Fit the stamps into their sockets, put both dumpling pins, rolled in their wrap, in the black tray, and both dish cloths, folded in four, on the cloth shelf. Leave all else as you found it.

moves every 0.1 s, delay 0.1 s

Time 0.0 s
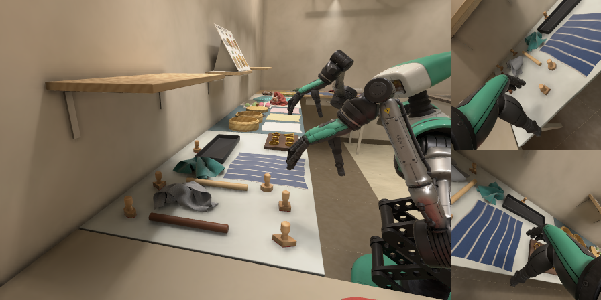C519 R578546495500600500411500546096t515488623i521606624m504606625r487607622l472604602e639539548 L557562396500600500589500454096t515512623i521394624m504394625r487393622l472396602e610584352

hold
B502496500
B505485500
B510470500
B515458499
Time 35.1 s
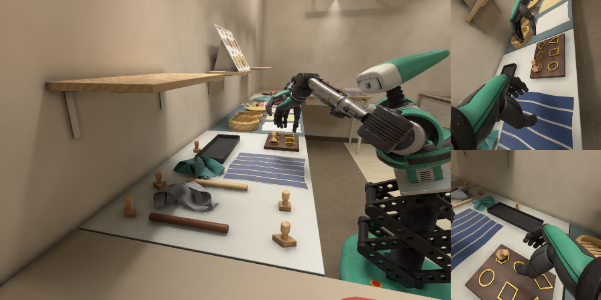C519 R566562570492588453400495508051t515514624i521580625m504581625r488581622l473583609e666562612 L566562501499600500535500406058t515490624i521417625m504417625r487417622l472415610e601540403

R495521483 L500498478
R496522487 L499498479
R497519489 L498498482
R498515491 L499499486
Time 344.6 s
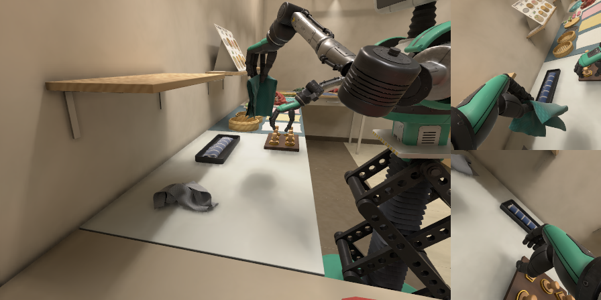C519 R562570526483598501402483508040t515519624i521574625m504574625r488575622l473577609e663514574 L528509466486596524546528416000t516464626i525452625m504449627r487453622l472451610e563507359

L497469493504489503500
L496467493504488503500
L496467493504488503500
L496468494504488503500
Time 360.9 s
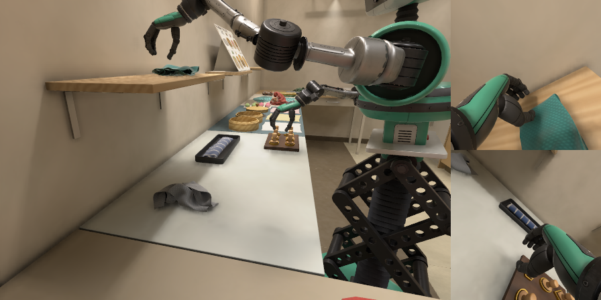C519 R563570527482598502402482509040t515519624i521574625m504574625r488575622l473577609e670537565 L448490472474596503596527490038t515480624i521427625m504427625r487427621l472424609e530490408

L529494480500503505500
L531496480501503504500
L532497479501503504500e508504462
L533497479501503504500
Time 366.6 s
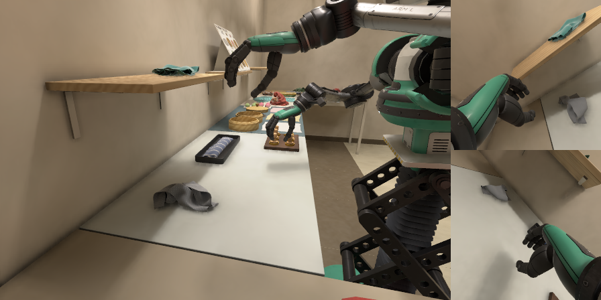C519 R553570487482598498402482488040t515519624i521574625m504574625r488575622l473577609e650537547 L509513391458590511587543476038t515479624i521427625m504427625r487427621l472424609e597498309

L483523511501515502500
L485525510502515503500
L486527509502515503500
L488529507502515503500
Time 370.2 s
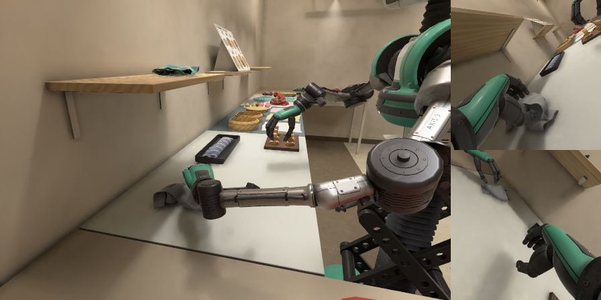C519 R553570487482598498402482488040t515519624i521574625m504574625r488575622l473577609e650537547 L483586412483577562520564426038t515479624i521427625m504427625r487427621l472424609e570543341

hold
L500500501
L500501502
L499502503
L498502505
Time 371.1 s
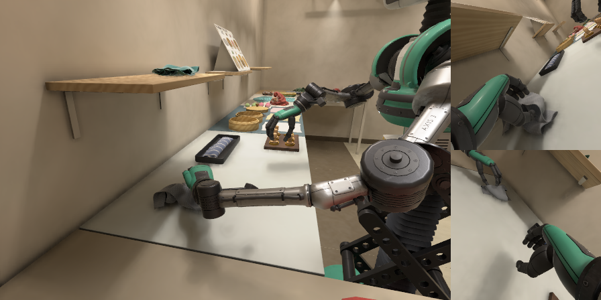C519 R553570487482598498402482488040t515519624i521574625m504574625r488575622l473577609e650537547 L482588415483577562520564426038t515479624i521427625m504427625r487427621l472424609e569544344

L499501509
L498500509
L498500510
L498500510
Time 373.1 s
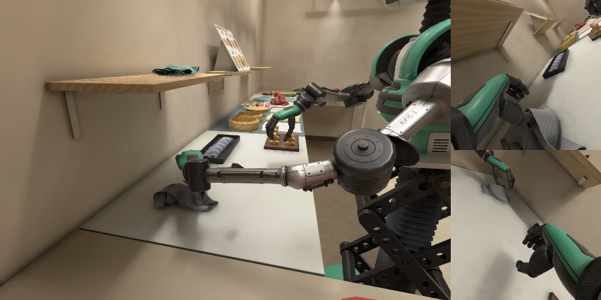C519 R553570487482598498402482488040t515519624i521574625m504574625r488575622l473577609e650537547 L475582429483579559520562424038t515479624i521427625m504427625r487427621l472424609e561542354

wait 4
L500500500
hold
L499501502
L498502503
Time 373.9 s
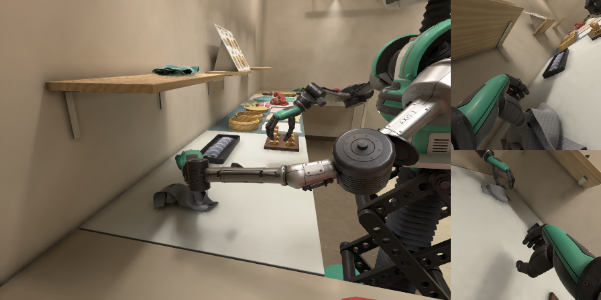C519 R553570487482598498402482488040t515519624i521574625m504574625r488575622l473577609e650537547 L475582429483579559520561424038t515479624i521427625m504427625r487427621l472424609e561542354

L498503503
L498504503
L497504503
L497504503
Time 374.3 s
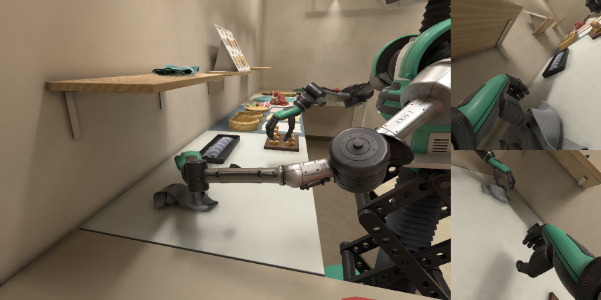C519 R553570487482598498402482488040t515519624i521574625m504574625r488575622l473577609e650537547 L474584431484579559520561424038t515479624i521427625m504427625r487427621l472424609e560542357

L496502503
L496502503499500500500
L497501503
L498501502499500500500
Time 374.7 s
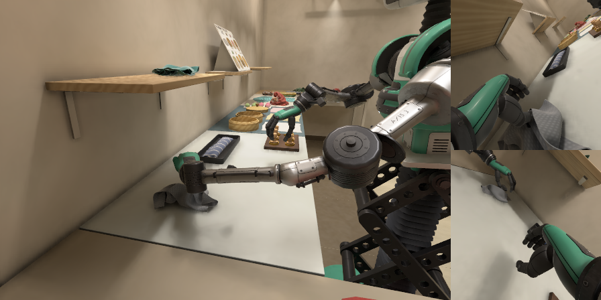C519 R553570487482598498402482488040t515519624i521574625m504574625r488575622l473577609e650537547 L472585432484579559520561423038t515479624i521427625m504427625r487427621l472424609e559542360

hold
hold
hold
L500500500499499499500
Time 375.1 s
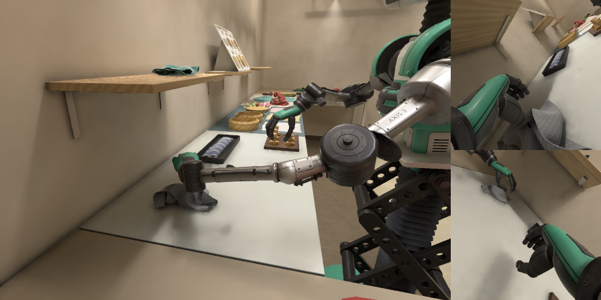C519 R553570487482598498402482488040t515519624i521574625m504574625r488575622l473577609e650537547 L472585433484580558520560423038t515479624i521427625m504427625r487427621l472424609e558542361

L499501501
L498501500498499500500
L497502499497499500500
L497503500497499499500
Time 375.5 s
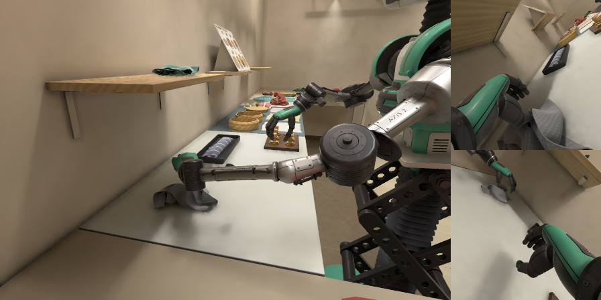C519 R553570487482598498402482488040t515519624i521574625m504574625r488575622l473577609e650537547 L471586433483581556522558422038t515479624i521427625m504427625r487427621l472424609e558541361

L497504501497499499500
L496504503497499499500
L496505504497499499500
L498506504497499499500
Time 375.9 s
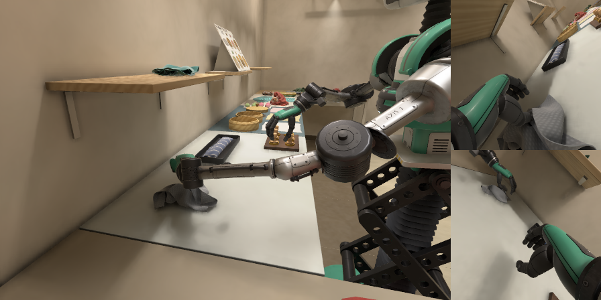C519 R553570487482598498402482488040t515519624i521574625m504574625r488575622l473577609e650537547 L470588433484584552524554420038t515479624i521427625m504427625r487427621l472424609e557540363

L498506504497499499500
L499506504
L500505504498500500500
L501504504
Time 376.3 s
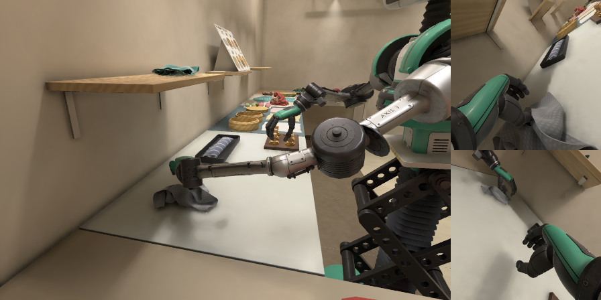C519 R553570487482598498402482488040t515519624i521574625m504574625r488575622l473577609e650537547 L469591435485586549525551418038t515479624i521427625m504427625r487427621l472424609e556540367

L501502504
L501501503
L500500502
Le498496499
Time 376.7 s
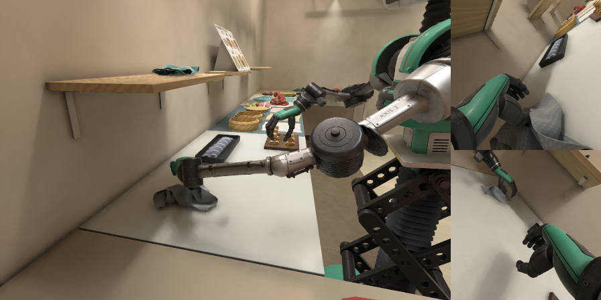C519 R553570487482598498402482488040t515519624i521574625m504574625r488575622l473577609e650537547 L469592436485586548525550417038t515479624i521427625m504427625r487427621l472424609e555540368

L500500500
hold
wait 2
L500499499
L500497497
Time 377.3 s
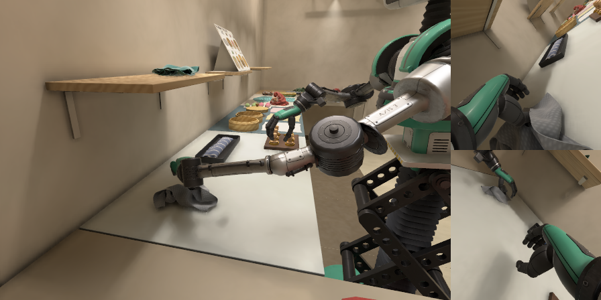C519 R553570487482598498402482488040t515519624i521574625m504574625r488575622l473577609e650537547 L469592436485586548525550417038t515479624i521427625m504427625r487427621l472424609e555539367

L500495495
L500493493499500500500
L499488492498499499500
L499482493498498499500
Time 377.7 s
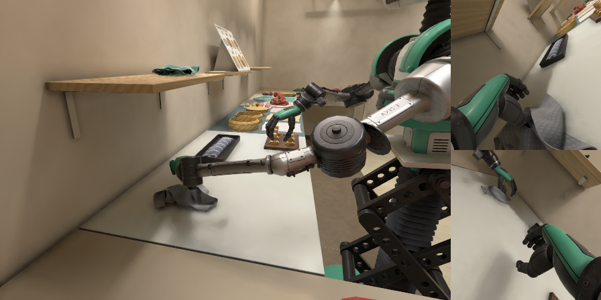C519 R553570487482598498402482488040t515519624i521574625m504574625r488575622l473577609e650537547 L469590434485587547525550417038t515479624i521427625m504427625r487427621l472424609e555538365

L500479494498497499500
L502480495497496499500
L503482496497494499500
L505484498497491498500
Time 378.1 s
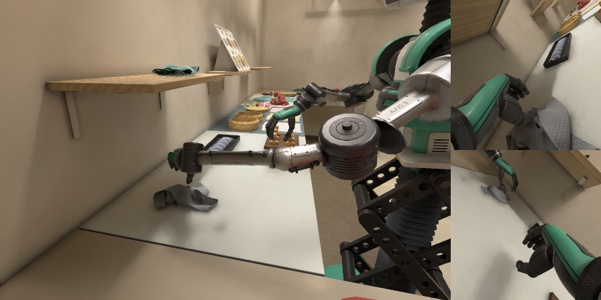C519 R553570487482598498402482488040t515519624i521574625m504574625r488575622l473577609e650537547 L469582431484589543530546416038t515479624i521427625m504427625r487427621l472424609e556535357

L507488501496488497500
L507490502496486497500
L508490503496485498500
L509490502497484498500
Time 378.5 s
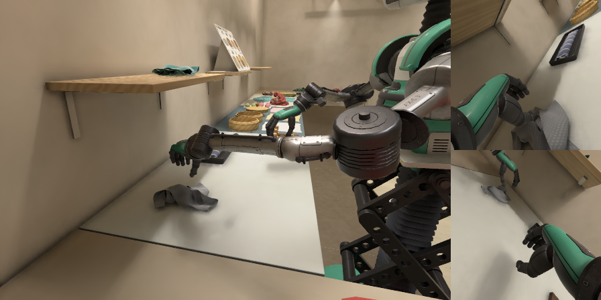C519 R553570487482598498402482488040t515519624i521574625m504574625r488575622l473577609e650537547 L471577431481592535546540421038t515479624i521427625m504427625r487427621l472424609e557529347

L509491503497485497500
L509492503497485496500
L508494503497484496500
L506495504497484497500
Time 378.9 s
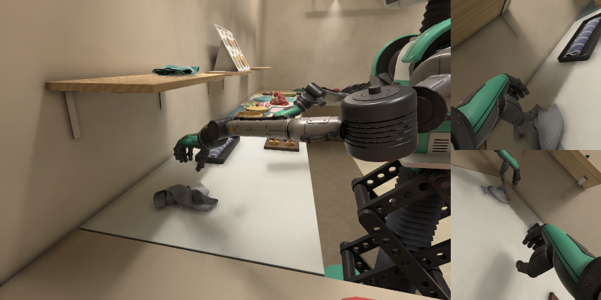C519 R553570487482598498402482488040t515519624i521574625m504574625r488575622l473577609e650537547 L475573432477594525564534431038t515479624i521427625m504427625r487427621l472424609e557521342

L504496505497484497500
L503497506498484497500
L503499506498484497500
L502500507498484496500
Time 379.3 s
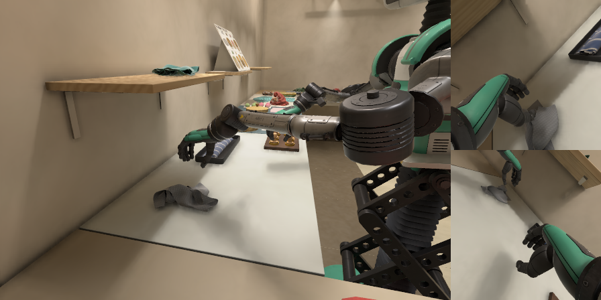C519 R553570487482598498402482488040t515519624i521574625m504574625r488575622l473577609e650537547 L477572433477596516580528447038t515479624i521427625m504427625r487427621l472424609e557523343

L502501507498484496500
L503502508498484496500
L503501508498484497500
L503501507498484497500
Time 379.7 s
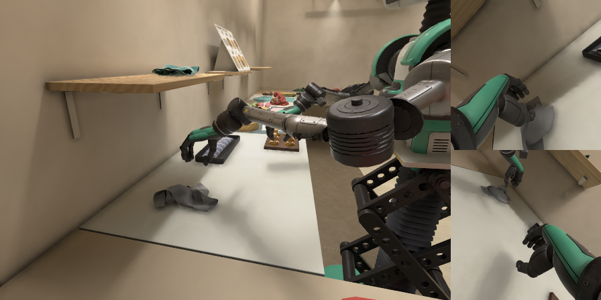C519 R553570487482598498402482488040t515519624i521574625m504574625r488575622l473577609e650537547 L478572436480598508592522468038t515479624i521427625m504427625r487427621l472424609e554526350

L502502506498485496500
L501503505499485496500
L500505505499484496500
L499507505499484496500
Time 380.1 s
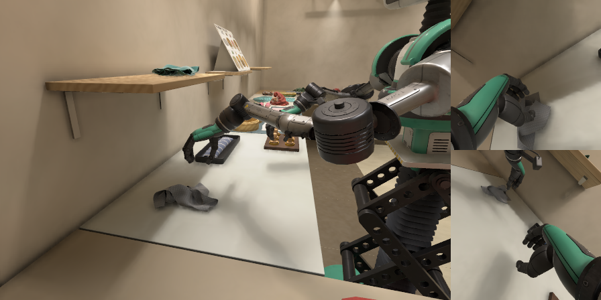C519 R553570487482598498402482488040t515519624i521574625m504574625r488575622l473577609e650537547 L479573439484599502598516490038t515479624i521427625m504427625r487427621l472424609e552529359

L498508504500485496500
L498508502500485497500
L498508502500485497500
L498508503500485497500
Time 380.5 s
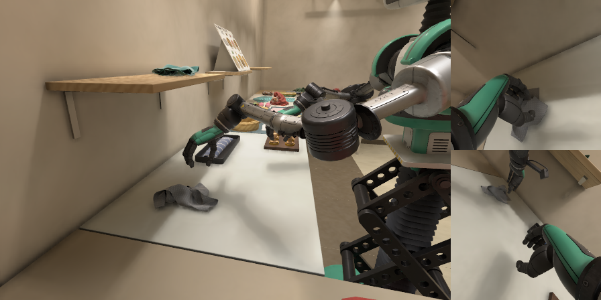C519 R553570487482598498402482488040t515519624i521574625m504574625r488575622l473577609e650537547 L479577440490599499598510514038t515479624i521427625m504427625r487427621l472424609e551531368

L497507502500487497500
L498505502500490498500
L499503501500494499500
L499502500500496499500
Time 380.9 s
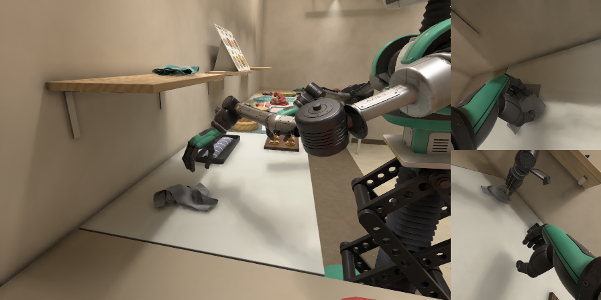C519 R553570487482598498402482488040t515519624i521574625m504574625r488575622l473577609e650537547 L478580441495600498594506533038t515479624i521427625m504427625r487427621l472424609e550532377

hold
hold
hold
L500500499
L499501499500499500500
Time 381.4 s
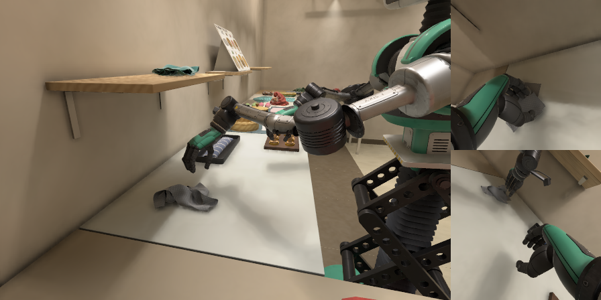C519 R553570487482598498402482488040t515519624i521574625m504574625r488575622l473577609e650537547 L478581441496600498593505536038t515479624i521427625m504427625r487427621l472424609e550532379

L497503497500498500500
L496505496501497499500
L495507495501495498500
L495508494501495498500
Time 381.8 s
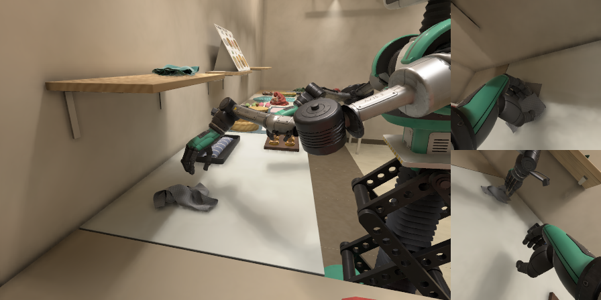C519 R553570487482598498402482488040t515519624i521574625m504574625r488575622l473577609e650537547 L477582440496600498592504539038t515479624i521427625m504427625r487427621l472424609e550532379

L494508494501495499500
L493509493501494499500
L493509494500495499500
L495510495500496499500
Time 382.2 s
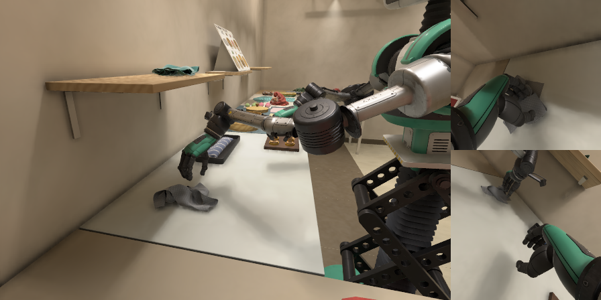C519 R553570487482598498402482488040t515519624i521574625m504574625r488575622l473577609e650537547 L474586437499600500588501547038t515479624i521427625m504427625r487427621l472424609e550532382

L497510497
L499511498500499500500e500500502
L500512499500499500500
L499511500
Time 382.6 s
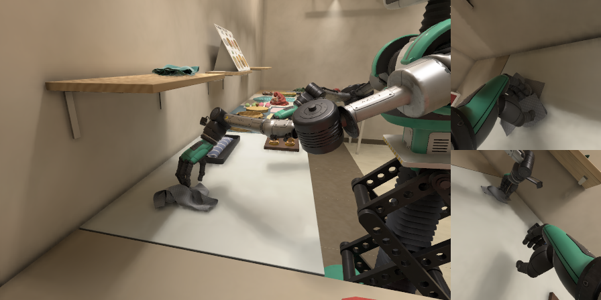C519 R553570487482598498402482488040t515519624i521574625m504574625r488575622l473577609e650537547 L473591436500600499587500550038t515479624i521427625m504427625r487427621l472424609e551533384

L500511500
L500508500
L500505500
L500503500
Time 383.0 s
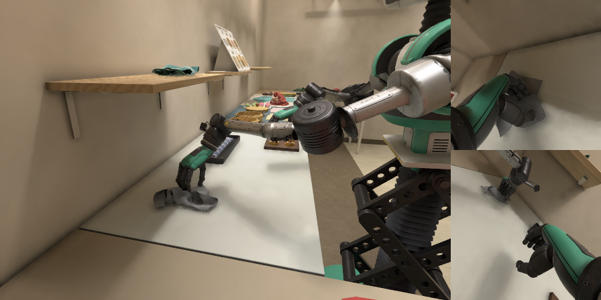C519 R553570487482598498402482488040t515519624i521574625m504574625r488575622l473577609e650537547 L472595436500600500586500550038t515479624i521427625m504427625r487427621l472424609e551534385

hold
Lr500500501
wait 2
Lt500495500i500505500m500505500r500505500l500504500
Lr500506500
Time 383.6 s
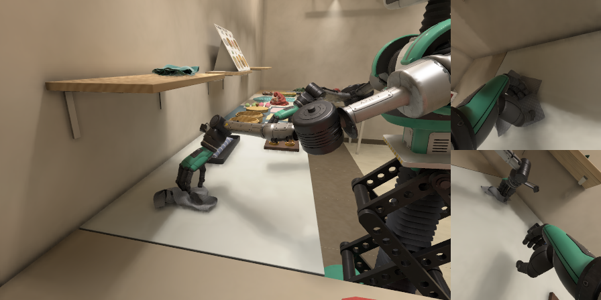C519 R553570487482598498402482488040t515519624i521574625m504574625r488575622l473577609e650537547 L472596436500600500586500550038t515479624i521427625m504427625r487427622l472424609e552534386

Lm500505500r500506500l500504500
L499500500t500496500i500505500m500506500r500506500l500505500
Lr500506500l500505500
L499499499t500497500i500505500m500506500r500506500l500505500
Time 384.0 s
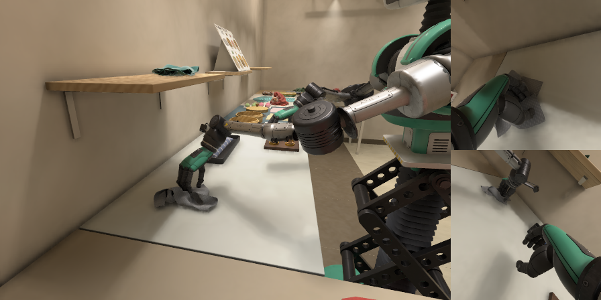C519 R553570487482598498402482488040t515519624i521574625m504574625r488575622l473577609e650537547 L472596436500600500586500550027t515474624i521432625m504433626r487434622l472429609e552534386

L498499499t500496500i500505500m500506500r500506500l500505500
L498500499i500505500m500506500r500506500l500505500
L498500499t500496500i500505500m500506500r500506500l500506500
Lt500496500i500505500m500506500r500506500l500506500
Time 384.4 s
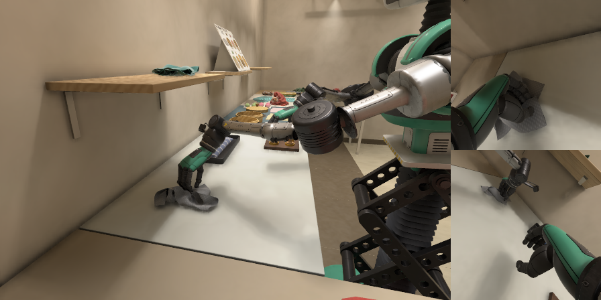C519 R553570487482598498402482488040t515519624i521574625m504574625r488575622l473577609e650537547 L471596435500600500586500550016t515470624i521439625m504440626r487441622l472436609e551534386

L499499499t500496500i500505500m500506500r500506499l500506500
L499500499t500496500i500505500m500506499r500506499l500506500
L498500499t499495500i500505500m500506499r500506500l500506500
L498500499t499495500i500506500m500506500l500506500
